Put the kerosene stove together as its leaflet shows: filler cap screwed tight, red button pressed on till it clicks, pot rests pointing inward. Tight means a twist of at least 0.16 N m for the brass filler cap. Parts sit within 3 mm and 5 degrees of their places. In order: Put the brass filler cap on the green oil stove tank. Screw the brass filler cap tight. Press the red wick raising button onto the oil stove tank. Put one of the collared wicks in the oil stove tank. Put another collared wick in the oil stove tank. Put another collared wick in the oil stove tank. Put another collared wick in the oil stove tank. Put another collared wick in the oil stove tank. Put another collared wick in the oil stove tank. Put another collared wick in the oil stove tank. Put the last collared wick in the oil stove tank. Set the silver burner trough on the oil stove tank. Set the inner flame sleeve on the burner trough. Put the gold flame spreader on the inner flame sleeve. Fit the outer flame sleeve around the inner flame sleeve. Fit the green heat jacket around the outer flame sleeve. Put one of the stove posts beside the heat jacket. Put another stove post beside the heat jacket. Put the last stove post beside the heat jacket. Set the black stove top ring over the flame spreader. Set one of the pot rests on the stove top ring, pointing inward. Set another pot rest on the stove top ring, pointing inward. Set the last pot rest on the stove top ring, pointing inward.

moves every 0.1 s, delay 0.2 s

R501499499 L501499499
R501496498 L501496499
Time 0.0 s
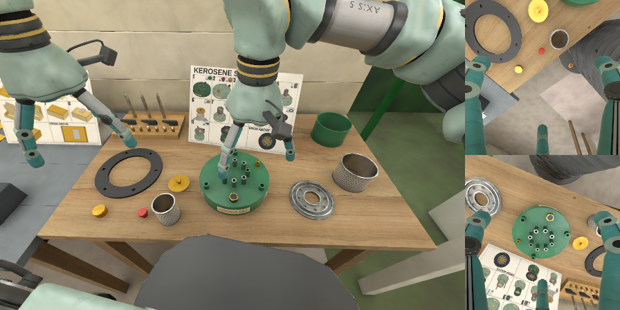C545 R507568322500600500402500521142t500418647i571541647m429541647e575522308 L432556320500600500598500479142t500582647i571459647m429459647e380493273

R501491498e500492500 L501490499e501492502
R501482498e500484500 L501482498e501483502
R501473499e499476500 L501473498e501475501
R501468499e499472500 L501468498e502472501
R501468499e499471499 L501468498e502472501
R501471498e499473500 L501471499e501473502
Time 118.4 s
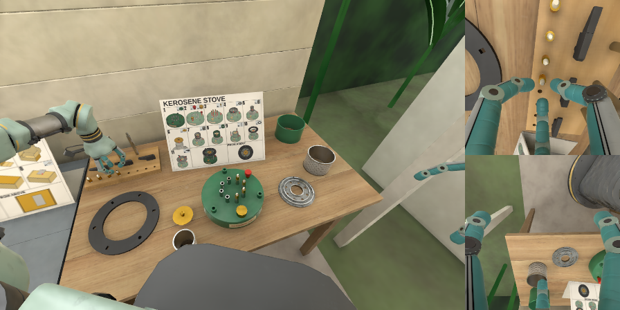C545 R613586298500600500402500522142t500418647i571541647m429541647e641542235 L382642375500600500416500555026t500521646i518490646m482490646e376560308

L500514499t500495500i496502500m504502500
L500507499i496502500m504502500
Lt500495500i496502500m504502500
L500500499t500495500i496502500m504502500
L501500499t500495500i496502500m504502500
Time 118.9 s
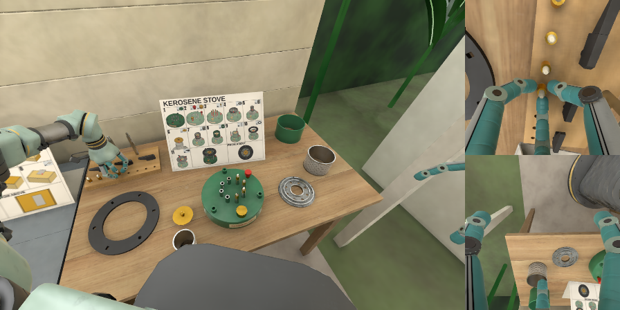C545 R613586298500600500402500522142t500418647i571541647m429541647e641542235 L382648375500600500416500555016t500515646i514492647m486492647e377564309

Lt500495500i496503500m504503500
L500500499t500499500i499501500m501501500
L500499499t500496497i494504496m506504496
L500493498t500492495i489506493m511506493
L501484498t500489494i486508491m514508491
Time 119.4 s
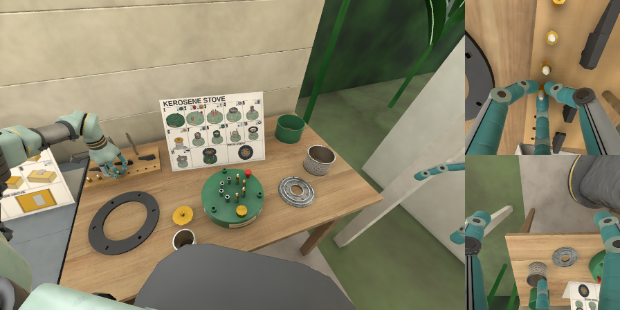C545 R613586298500600500402500522142t500418647i571541647m429541647e641542235 L382649375500600500416500555009t500512647i512493647m489494647e377564309

L504471497501501500500t500490495i487507492m513507492
L510463495500504500500
L524460491500509500500m512507493
L539463487500515500500
L551471484500520500500
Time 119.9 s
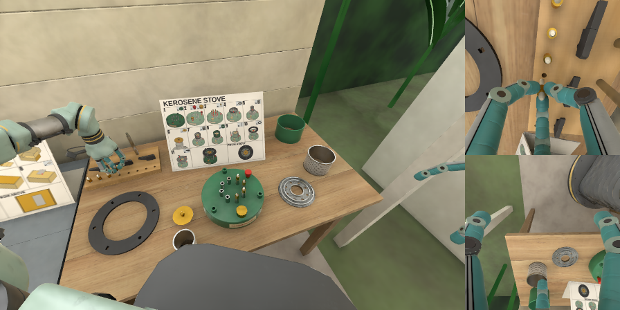C545 R613586298500600500402500522142t500418647i571541647m429541647e641542235 L385638374500600500419500558007t500511646i511494646m490494646e374558306

L557477481500522500500
L560483480499524499500
L562487480499524499500e508492511
L562490480499524499500e511493515
L562492480500524500500e516493517
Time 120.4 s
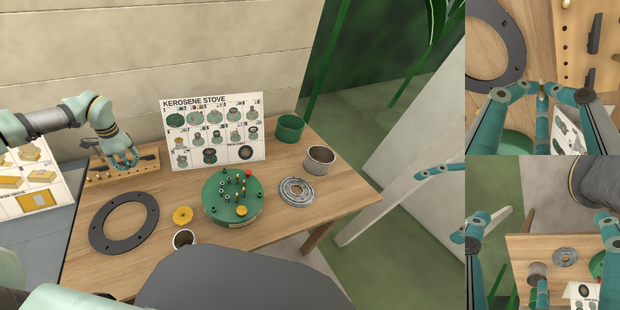C545 R613586298500600500402500522142t500418647i571541647m429541647e641542235 L409628366500600500441500581007t500511646i511494646m490494646e374554306

L562493479500524500500
L562493479500525500500
L562492479500525499500
L562493480500524499500
L562493480500524499500
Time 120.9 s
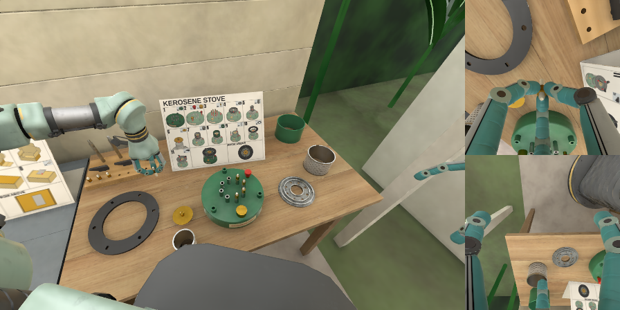C545 R613586298500600500402500522142t500418647i571541647m429541647e641542235 L435625357500600501474499597007t500511646i511494646m490494646e381551314

L562493480500524500500
L562493479499525500500
L562493479499524500500
L562493479500524500500e549493529
L561494480500524499500
